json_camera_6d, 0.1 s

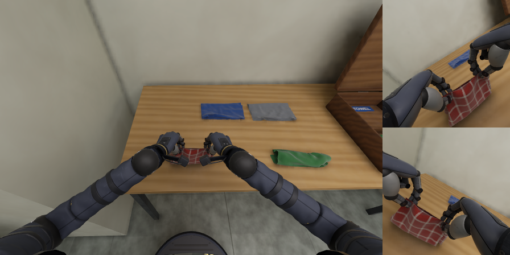R 68 85 642, -27 41 87, -8 -91 40, 0, tips 15 40 123, 23 55 125, 6 55 124, -10 43 56, -22 42 51. L -45 85 641, 27 43 87, -15 90 -40, 0, tips 16 -39 123, 24 -55 125, 6 -54 124, -11 -43 56, -22 -42 51. Base. Head 0 50. Camera 680, 0 -64 -77
{"right": {"position": [0.068, 0.085, 0.642], "rotation": [-0.961, -0.040, -0.275, -0.077, -0.913, 0.401], "gripper": 0.000, "thumb": [0.015, 0.040, 0.123], "index": [0.023, 0.055, 0.125], "middle": [0.006, 0.055, 0.124], "ring": [-0.010, 0.043, 0.056], "little": [-0.022, 0.042, 0.051]}, "left": {"position": [-0.045, 0.085, 0.641], "rotation": [0.952, 0.024, -0.304, -0.151, 0.905, -0.399], "gripper": 0.000, "thumb": [0.016, -0.039, 0.123], "index": [0.024, -0.055, 0.125], "middle": [0.006, -0.054, 0.124], "ring": [-0.011, -0.043, 0.056], "little": [-0.022, -0.042, 0.051]}, "base": [0.000, 0.000, 0.000], "head": [0.000, 0.872]}

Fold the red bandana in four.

{"right": {"position": [0.068, 0.051, 0.636], "rotation": [-0.961, -0.054, -0.273, -0.077, -0.890, 0.448], "gripper": 0.000, "thumb": [0.017, 0.050, 0.120], "index": [0.022, 0.050, 0.123], "middle": [0.005, 0.051, 0.123], "ring": [-0.011, 0.043, 0.056], "little": [-0.022, 0.042, 0.051]}, "left": {"position": [-0.046, 0.051, 0.634], "rotation": [0.952, 0.011, -0.305, -0.151, 0.886, -0.438], "gripper": 0.000, "thumb": [0.017, -0.050, 0.119], "index": [0.022, -0.049, 0.123], "middle": [0.005, -0.050, 0.122], "ring": [-0.011, -0.043, 0.056], "little": [-0.021, -0.041, 0.051]}, "base": [0.000, 0.000, 0.000], "head": [0.000, 0.875]}
